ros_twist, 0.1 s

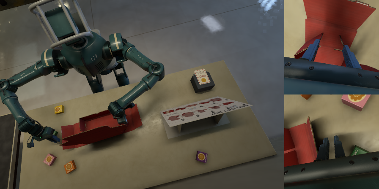R 506 -332 51, 40 24 -88, 8 -97 -23, 14. L 465 144 81, 1 1 -100, 100 8 1, 60. Base. Camera 691 303 962, -38 -1 -93, 20 97 -10

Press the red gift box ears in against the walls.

right_twist: {linear: {x: -0.004, y: -0.001, z: -0.020}, angular: {x: 0.00, y: 0.00, z: 0.00}}
right_gripper: {position: 0.014}
left_twist: {linear: {x: 0.000, y: 0.000, z: 0.000}, angular: {x: 0.00, y: 0.00, z: 0.00}}
left_gripper: {position: 0.061}
cmd_vel: {linear: {x: 0.000, y: 0.000}, angular: {z: 0.00}}
